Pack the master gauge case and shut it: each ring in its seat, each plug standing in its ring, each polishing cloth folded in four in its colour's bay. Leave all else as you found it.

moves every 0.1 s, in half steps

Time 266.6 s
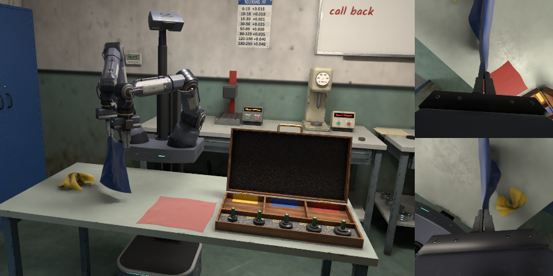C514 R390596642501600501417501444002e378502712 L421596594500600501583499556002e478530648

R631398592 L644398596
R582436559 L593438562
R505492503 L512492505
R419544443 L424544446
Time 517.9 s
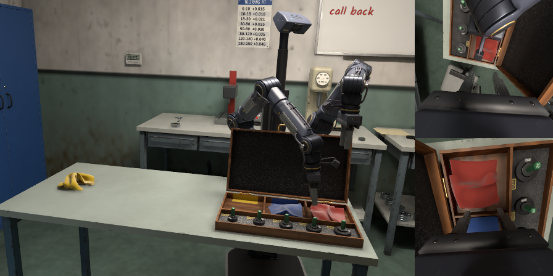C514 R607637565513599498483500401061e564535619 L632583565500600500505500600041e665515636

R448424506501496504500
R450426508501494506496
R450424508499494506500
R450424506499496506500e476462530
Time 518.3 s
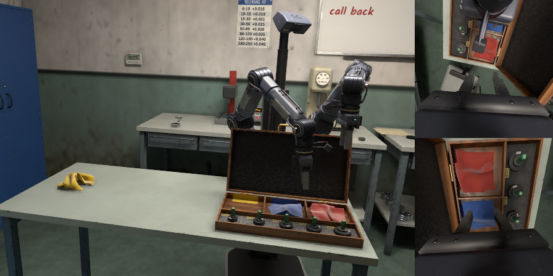C514 R597622566510599498487499401051e556526625 L632583565500600500505500600041e665515636

R446420505501496506500
R449422504501496506496
R448424504501496506500
R448424508501494506500
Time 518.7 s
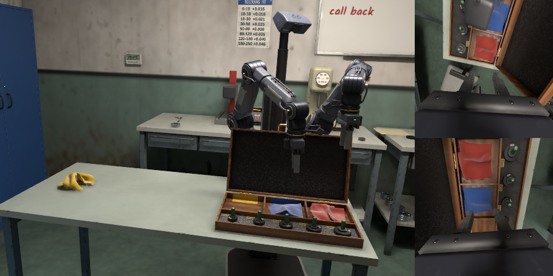C514 R586606567506600499490500401047e550518632 L632583565500600500505500600041e665514636

R450424508501494506500
R452422507501496506496
R455424509501496506500
R455426509501496506500 L500498502
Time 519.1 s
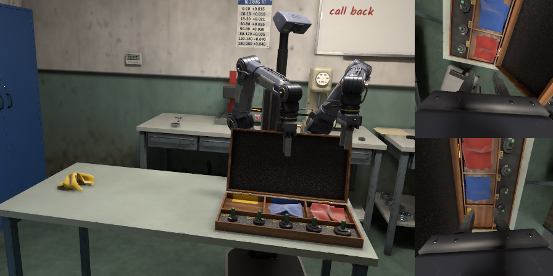C514 R577590568502600500493500400043e544514638 L632583565500600500505500600041e665514636

R463440507501496506500
R472454504
R485476506500498502500
hold
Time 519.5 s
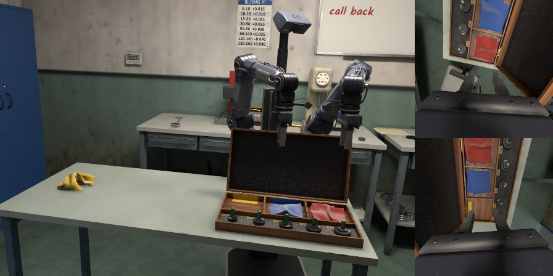C514 R572582569500600500495500400043e542512641 L632583565500600500505500600041e665515636

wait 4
R500498502
hold
hold
R500500502
hold
hold
B500497499
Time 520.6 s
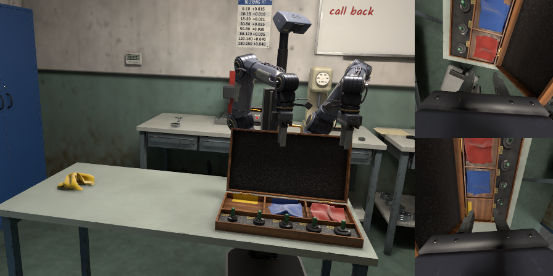C514 R572583568500600500495500400043e542512640 L632583565500600500505500600041e665514636

B499492498
B499485497
B498478496
B498473494
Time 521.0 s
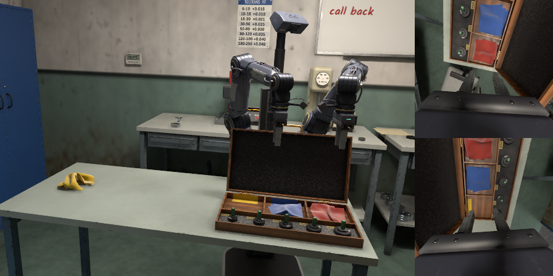C514 R566583569500600500494500400043e536512642 L626583566500600500506500600041e659514636

B497467492
B497461491
B496455490
B495450489
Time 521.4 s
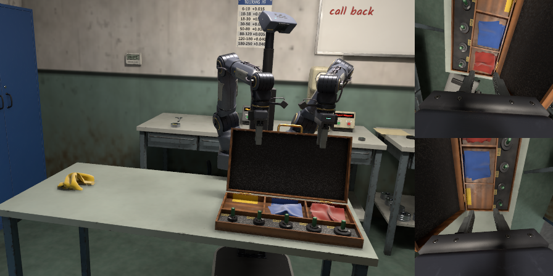C514 R547583572500600500492500400043e519512645 L607583567500600500509500600041e641514637

B495447488
B495441487
B494437486
B493432485
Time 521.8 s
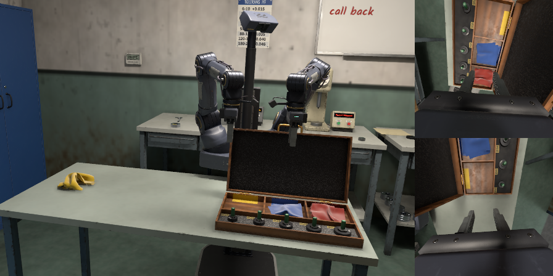C514 R523583577500600500489500401043e493512652 L583583570500600500512500599041e616514639

B493431485
B494429484
B493426483
B493424483
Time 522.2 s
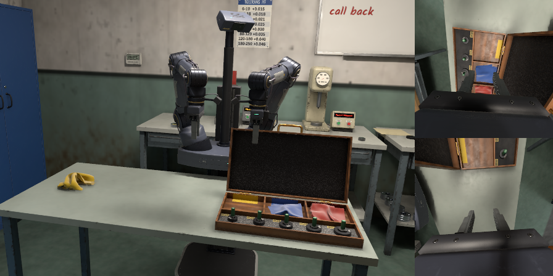C514 R484583586500600500483500401043e462512661 L544583576500600500517500599041e584514642

B493423483
B493423483
B492424483
B492423483
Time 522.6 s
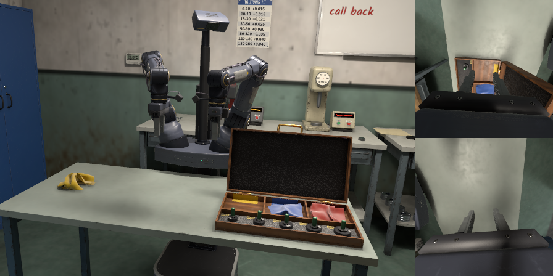C514 R447583596500600500479500402043e429512672 L506583583500600500522500598041e549514648

B493424483
B493426483
B493429484
B494432485
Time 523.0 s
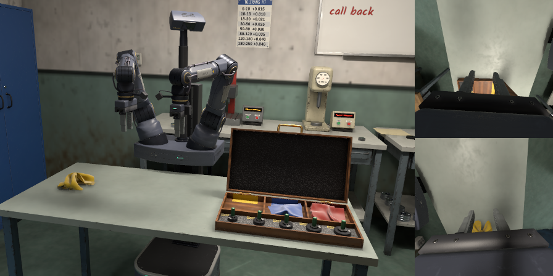C514 R411583608500600500474500403043e397512685 L469583593500600500526500596041e516514655

B494434485
B494437486
B494441487
B495445488
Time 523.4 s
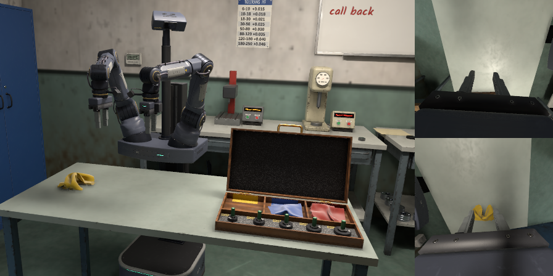C514 R382583620500600500470500405043e371512697 L439583602500600500530500595041e488514662

B496451489
B496457490
B497462491
B497467493
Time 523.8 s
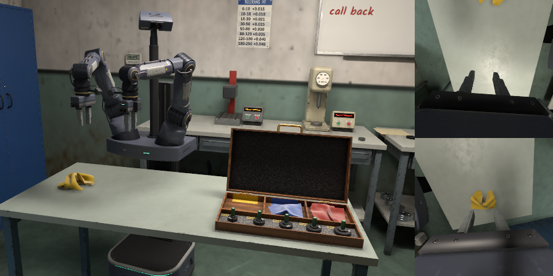C514 R361583629500600500467500406043e353512706 L418583609500600500533500594041e469515668

B498472494
B498479495
B499485496
B499492498
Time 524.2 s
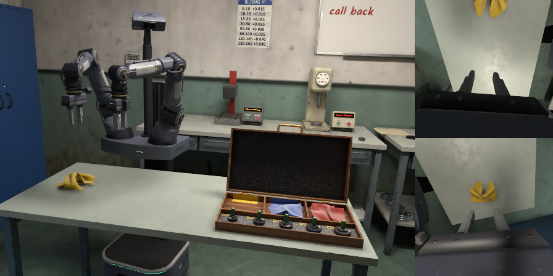C514 R350583633500600500466500406043e343512711 L407582613500600500535500594041e459514671

hold
hold
hold
hold
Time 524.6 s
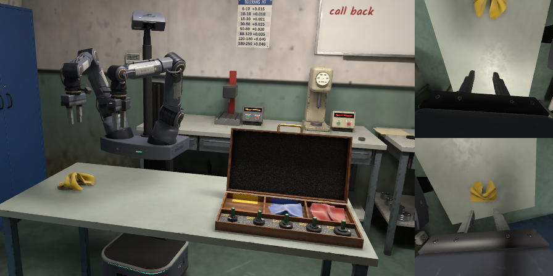C514 R350583634500600500466500406043e343512711 L407583613500600500535500594041e458515671

hold
R498510509 L496506507500502500500
R495530515 L491518512500504500500
R493556522500502500500 L485536522500508500500
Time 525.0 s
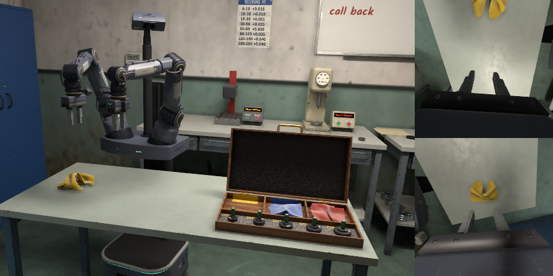C514 R350585635500600500466500406043e342511712 L406584614500600500536500593041e458515671

R489576525 L480548527500510500500
R490586527500504500500 L476554530500510500500
R490584527 L474556529500510500500
R490582529 L476556530500512500500
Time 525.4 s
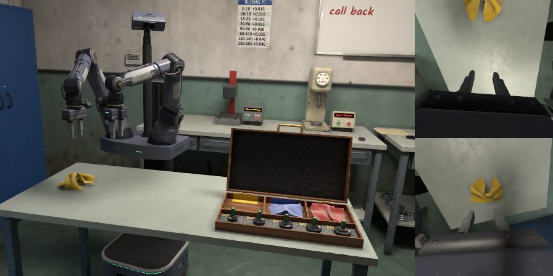C514 R348602639500600500464500407043e340512712 L401595619500600500542500591041e457515670

R490582529500502500500 L479558532500512500500
R490582527500504500500 L478556530498510500500
R489582525 L478554528500510500500
R489584525498502500500 L476554528500510500500
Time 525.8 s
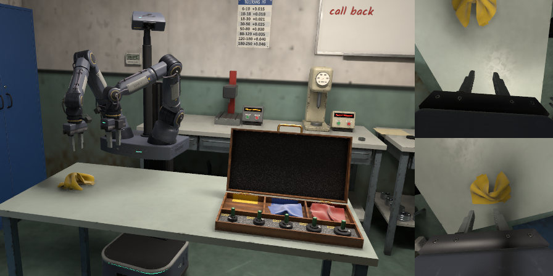C514 R346620645500600501462501408043e339515708 L396607625500600500549500587041e454517667

R489582525498502500500 L475552526500510500500
R490580527 L478552528500512500500
R490576527500502500500 L479550525500512500500
R491566523 L482544521500508502500
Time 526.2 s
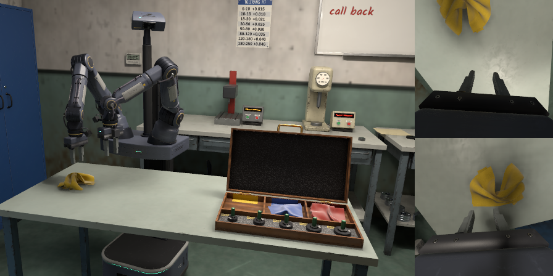C514 R343637650500600500461500408043e338519702 L392618630500600500556500583041e450520664

R493548516500502500500 L487532515500506502500
R498526509 L494516510
hold
hold
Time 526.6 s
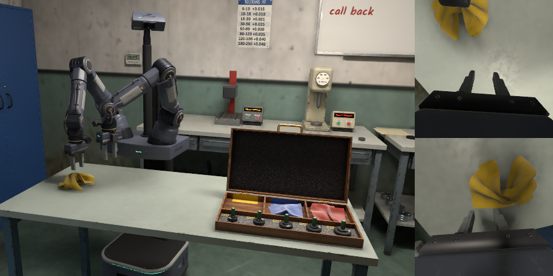C514 R342643652500600500460500408043e337522699 L390623632500600500559500581041e448521662

hold
R499508502500504500503
R499520502500506500500
R497532505500510500500
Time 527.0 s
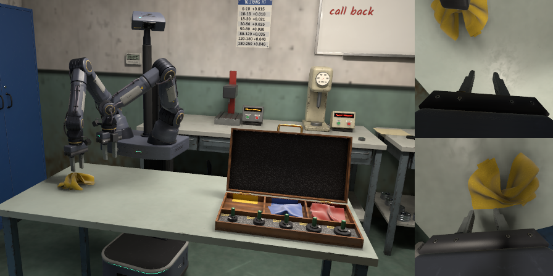C514 R342646652500600500457500410046e337523698 L390623632500600500559500581041e448521662

R497538507498512500497e511520475
R497540507498510500500e511522475
R501538504500508500500
R500530502
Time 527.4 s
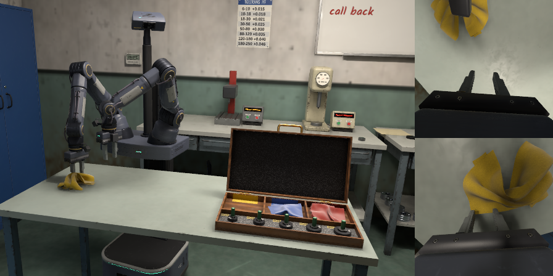C514 R342654652500600500451500413040e339528693 L390623632500600500558500581041e448521662

R498522500
R498514500
R500510500
R500506500
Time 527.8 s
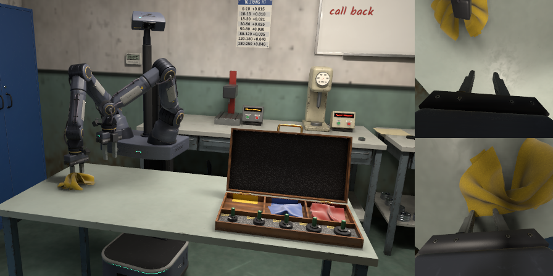C514 R342658652500600500451500413040e339530691 L390623632500600500558500581041e448521662

R500504502
hold
R500502502500500500493
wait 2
R500502502500500500504
